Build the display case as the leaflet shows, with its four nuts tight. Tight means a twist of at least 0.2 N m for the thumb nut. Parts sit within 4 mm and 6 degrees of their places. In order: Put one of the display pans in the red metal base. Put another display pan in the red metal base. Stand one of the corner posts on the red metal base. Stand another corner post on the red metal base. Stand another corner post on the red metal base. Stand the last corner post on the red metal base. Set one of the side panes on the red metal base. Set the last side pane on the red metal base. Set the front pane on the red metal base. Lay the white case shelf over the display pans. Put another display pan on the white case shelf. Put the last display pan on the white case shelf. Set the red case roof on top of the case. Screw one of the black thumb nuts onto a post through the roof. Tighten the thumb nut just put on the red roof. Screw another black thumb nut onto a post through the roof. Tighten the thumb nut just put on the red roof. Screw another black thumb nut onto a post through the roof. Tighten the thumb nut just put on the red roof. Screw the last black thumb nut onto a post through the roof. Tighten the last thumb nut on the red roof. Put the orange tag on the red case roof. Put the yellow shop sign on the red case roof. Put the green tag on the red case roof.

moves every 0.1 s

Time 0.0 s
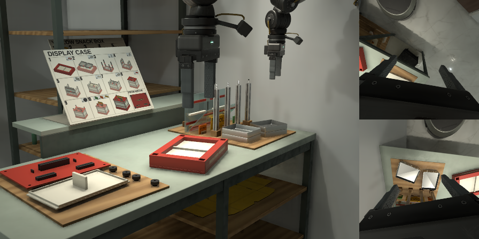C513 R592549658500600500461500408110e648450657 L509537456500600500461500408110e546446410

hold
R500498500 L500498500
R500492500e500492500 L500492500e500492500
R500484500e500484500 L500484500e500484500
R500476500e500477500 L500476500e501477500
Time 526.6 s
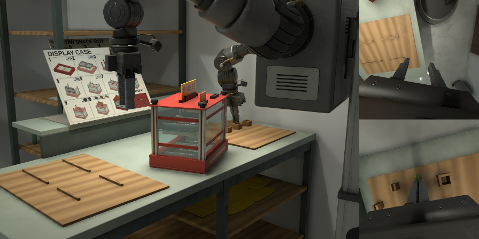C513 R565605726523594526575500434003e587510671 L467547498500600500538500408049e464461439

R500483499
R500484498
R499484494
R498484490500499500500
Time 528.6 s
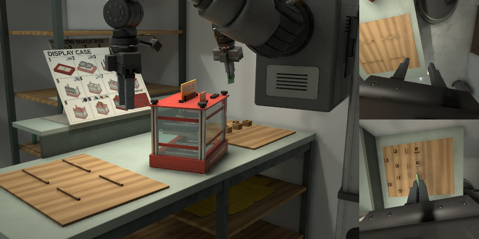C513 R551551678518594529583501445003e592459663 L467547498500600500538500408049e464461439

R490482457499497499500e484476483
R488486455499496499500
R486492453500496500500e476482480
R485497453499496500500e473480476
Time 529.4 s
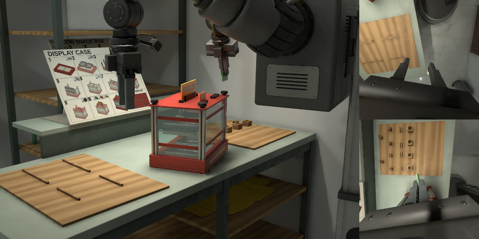C513 R541545642516594531589500454003e573445647 L467547498500600500538500408049e464461439

R485499452499495500500
R485498454500496500500
R486499458500497500500
R488499462500497500500
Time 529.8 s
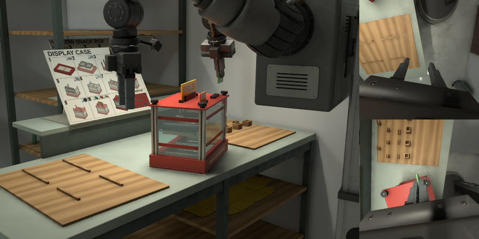C513 R535544624514594532591501459003e562442636 L467547498500600500538500408049e464461439

R489499467499497500500
R490499473499497500500
R492501479e487498482
R494504484500498500500
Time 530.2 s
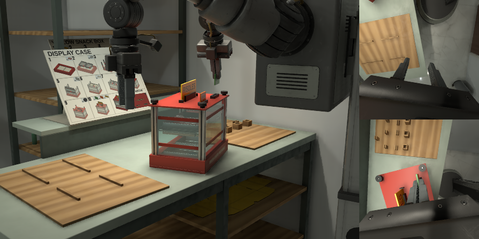C513 R531544613513594532593500463003e555442628 L467547498500600500538500408049e464461439

R496508488
R497511492
R499512496
R500511499
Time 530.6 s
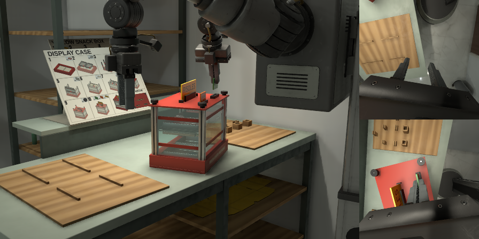C513 R530548609512594532593500464003e550444625 L467547498500600500538500408049e464461439

R500510501
R500508501
hold
hold
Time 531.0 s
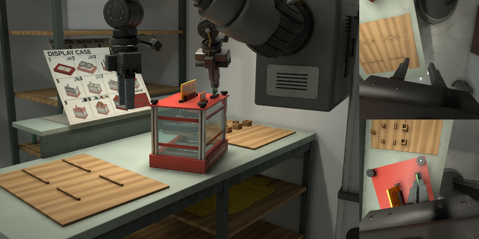C513 R530551609512594532593500464003e549446626 L467547498500600500538500408049e464461439

R501500500
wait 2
R500500501
R499501501
R499502501
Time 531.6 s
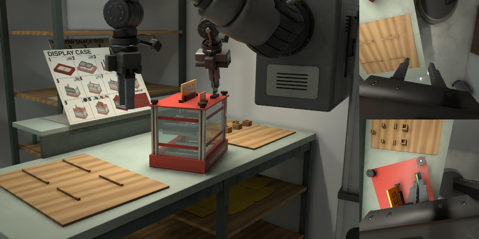C513 R530551609512594532593500464003e549447626 L467547498500600500538500408049e464461439

R500502500500499500500
R500501500
hold
hold
R500501500500501500500
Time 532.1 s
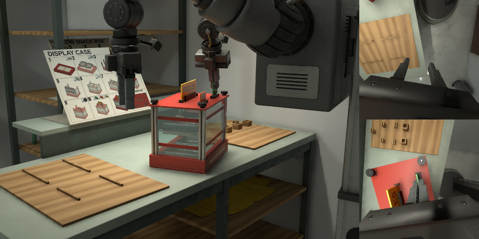C513 R530552609512594532593500464003e548447626 L467547498500600500538500408049e464461439

hold
R500501500
R500502500
hold
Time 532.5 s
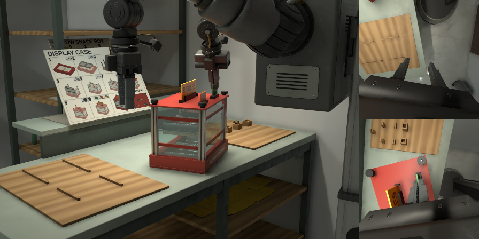C513 R530552609512594532593500464003e548447626 L467547498500600500538500408049e464461439

R500502500
hold
R500501500
hold
hold
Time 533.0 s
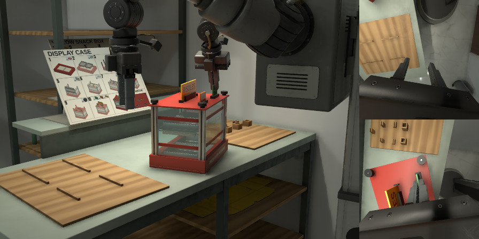C513 R529553609512594532593500464003e548448626 L467547498500600500538500408049e464461439

R500502500
R500503500
R500505500
R500505500
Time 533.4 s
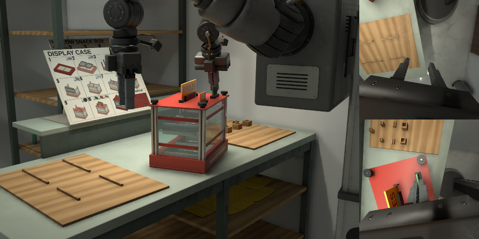C513 R529554609512594532593500464003e547449626 L467547498500600500538500408049e464461439

R500505500
R500504500
R500504500
hold
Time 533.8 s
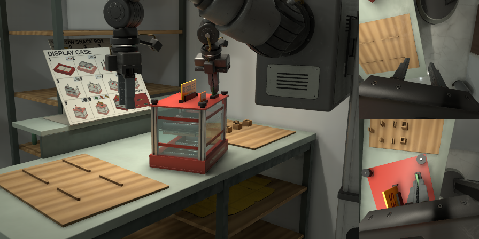C513 R529555609512594532593500464003e546450626 L467547498500600500538500408049e464461439

hold
R500502500
R500501500499500500519
hold
R500501500500500500500
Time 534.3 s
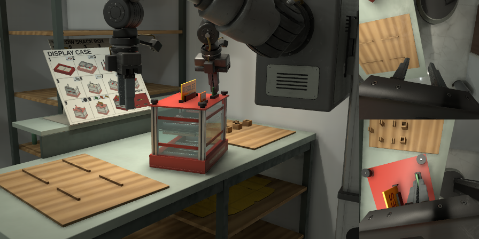C513 R529555609512594532593500464005e547450626 L467547498500600500538500408049e464461439

hold
hold
hold
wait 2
R500495500
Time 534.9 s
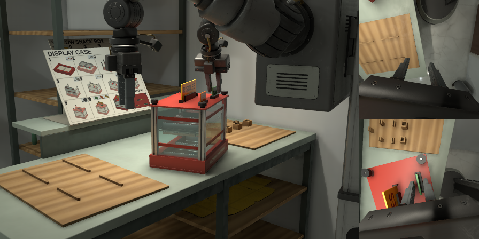C513 R529555609512594532593500464022e546450626 L467547498500600500538500408049e464461439

R500489500
R500484500
R500483501
R500484501
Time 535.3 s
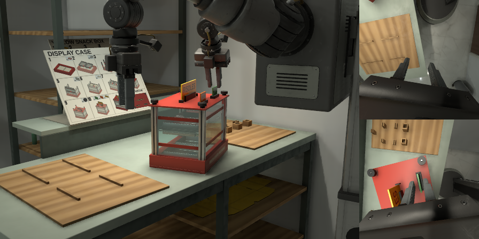C513 R529551609512594532593500464022e549446626 L467547498500600500538500408049e464461439

R501485502500500500504e511487499
R503488505499501500500e513489503
R505491508498501501500
R508495514497502501500
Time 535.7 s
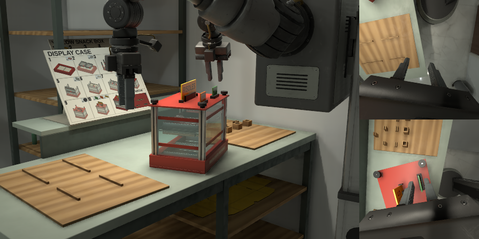C513 R530545611512594531593500463026e554442628 L467547498500600500538500408049e464461439

R511499520496502502504
R514500527495503502500
R516500532494503503505
R518499537493504504500
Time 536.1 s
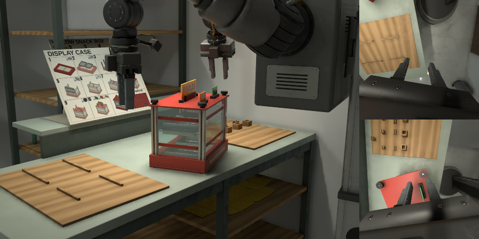C513 R535545621510597524591500460035e565443640 L467547498500600500538500408049e464461439

R519499539492504504505e551509540
R519498540492504504500e554510536
R518497540492504504504e554512531
R517497538493504504500
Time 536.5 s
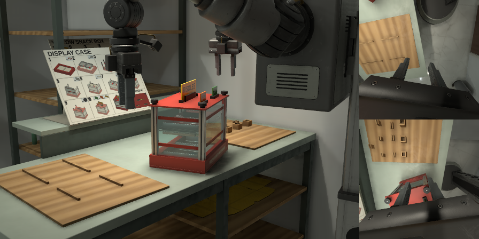C513 R543544636506599512589501455044e587448655 L467547498500600500538500408049e464461439

R516498536494504503503
R515499532494503502500
R513499527495503502500
R510498522496502502500
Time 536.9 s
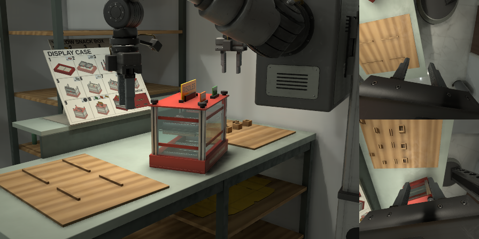C513 R548543649502600503587500451047e603454662 L467547498500600500538500408049e464461439

R509498518497502502503
R506498513
R504499509499501501500
R502499505
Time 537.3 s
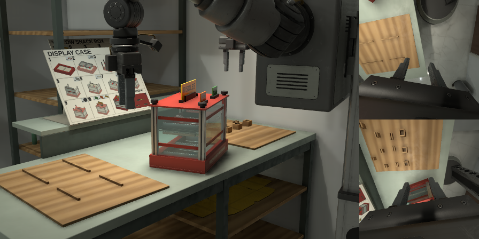C513 R551543655500600500586500449050e610457664 L467547498500600500538500408049e464461439

hold
hold
hold
hold
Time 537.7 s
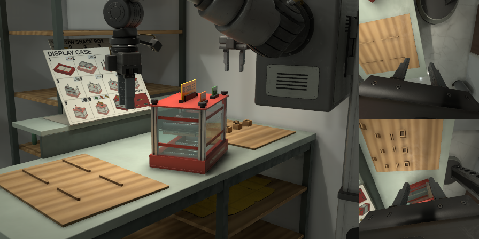C513 R551543656500600500586500449050e610457665 L467547498500600500538500408049e464461439

hold
hold
hold
hold
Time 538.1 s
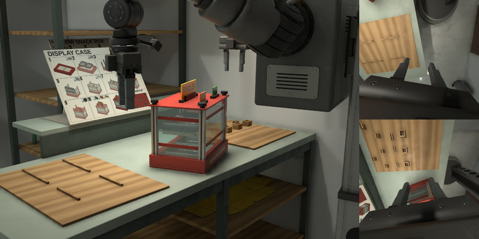C513 R551543656500600500586500449050e610457664 L467547498500600500538500408049e464461439

done
